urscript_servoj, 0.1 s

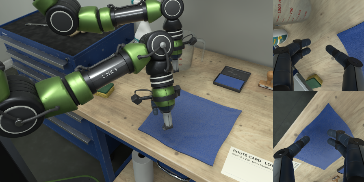R joints -20 12 89 -30 -105 -81, 526 -91 993, 2 19 -98, -8 98 18, 40, tips 0 -29 145, 12 28 147, -12 28 147. L joints -7 25 72 17 -91 100, 622 174 1000, 2 38 -93, 5 -92 -38, 34, tips 0 25 144, 12 -26 146, -12 -26 146. Torso joints 816. Camera 409 -573 1520, 7 76 -64, 99 -15 -7
servoj([-0.3495, 0.2137, 1.5460, -0.5229, -1.8327, -1.4086]) # right
rq_move(174) # right
set_thumb([0.000, -0.029, 0.145]) # right
set_index([0.012, 0.028, 0.147]) # right
set_middle([-0.012, 0.028, 0.147]) # right
servoj([-0.1251, 0.4316, 1.2540, 0.2999, -1.5957, 1.7450]) # left
rq_move(187) # left
set_thumb([0.000, 0.025, 0.144]) # left
set_index([0.012, -0.026, 0.146]) # left
set_middle([-0.012, -0.026, 0.146]) # left
set_torso([0.816])

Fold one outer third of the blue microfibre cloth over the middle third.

servoj([-0.4521, 0.1545, 1.6303, -0.5803, -1.7460, -1.6268]) # right
rq_move(171) # right
set_thumb([0.000, -0.030, 0.146]) # right
set_index([0.012, 0.029, 0.147]) # right
set_middle([-0.012, 0.029, 0.147]) # right
servoj([-0.0925, 0.3828, 1.3340, 0.3681, -1.4479, 2.0430]) # left
rq_move(171) # left
set_thumb([0.000, 0.030, 0.145]) # left
set_index([0.012, -0.029, 0.147]) # left
set_middle([-0.012, -0.029, 0.147]) # left
